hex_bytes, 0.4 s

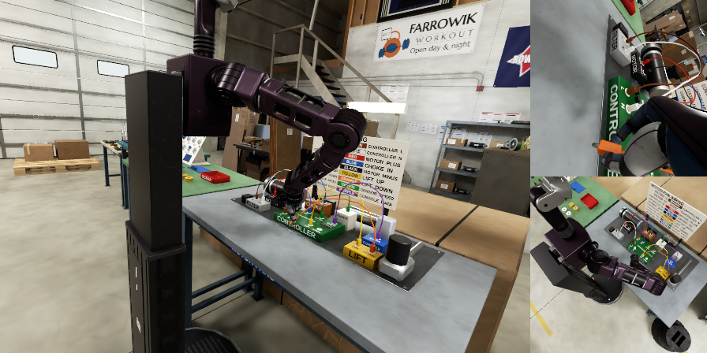R 137 380 892, 29 95 4, -15 0 99, 3, tips 14 27 104, 13 48 106, 5 37 55, -9 35 48, -18 35 44. Base. Camera 463, 2 24 97, 100 -8 0

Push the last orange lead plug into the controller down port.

68A79685F725503626FFF800800800800800800800800800800800800800800800800800800
